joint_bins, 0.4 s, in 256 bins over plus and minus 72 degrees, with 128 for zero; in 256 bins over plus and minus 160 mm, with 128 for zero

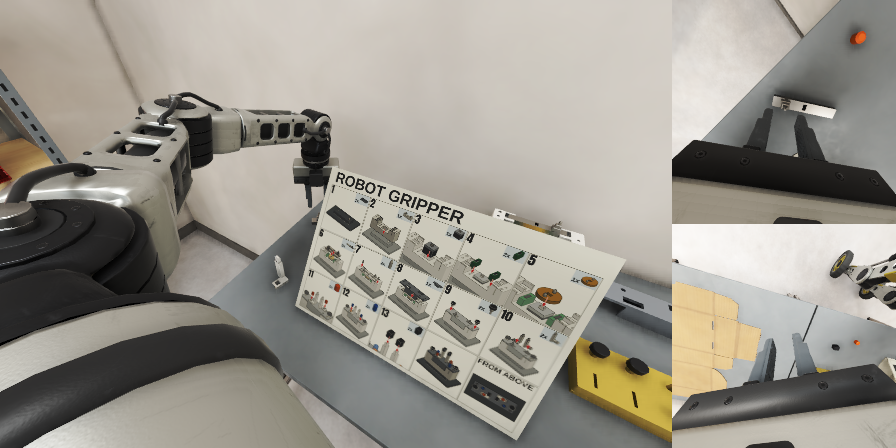R joints 111 85 -102 92 -88 99 -35, 380 -501 232, 0 0 -100, -67 74 0, 24. L joints 80 64 -95 61 -87 76 -135, 472 515 74, -1 0 -100, 75 -67 0, 32. Torso joints 478. Base. Head 46 41. Camera 99 60 509, 52 54 -66, 72 -70 0

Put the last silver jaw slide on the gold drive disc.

128 128 128 128 128 128 128 57 125 126 128 125 129 125 127 74 128 128 128 128 128 128
